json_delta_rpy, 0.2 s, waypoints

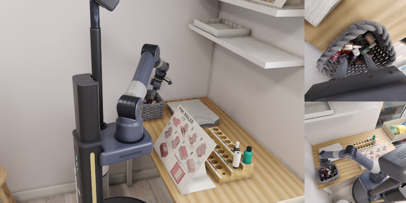R 423 448 140, -25 11 -96, -45 -89 2, 52. Base. Camera -482 -1271 1034, 42 80 -44, 89 -45 4

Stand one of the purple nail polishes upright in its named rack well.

{"arm": {"position": {"x": -5.0, "y": 8.5, "z": 1.4}, "rotation": {"roll": -2.2, "pitch": -1.8, "yaw": -6.4}, "grip": 0.53}, "base": {"forward": 0.1, "left": 0.0, "turn_left": 0.0}}
